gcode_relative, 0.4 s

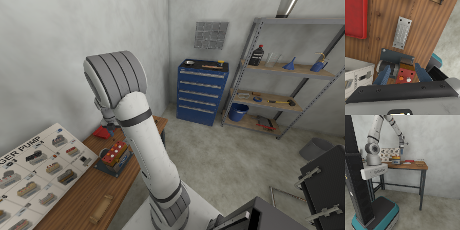R 512 -63 966, 0 1 -100, -76 -65 0, 68. Base. Head -51 40. Camera -23 84 1496, 48 -59 -64, -77 -63 0

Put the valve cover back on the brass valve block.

G91 G1 X43.4 Y-59.6 Z-68.3 A0.1 B-0.1 C-15.6 S67.5
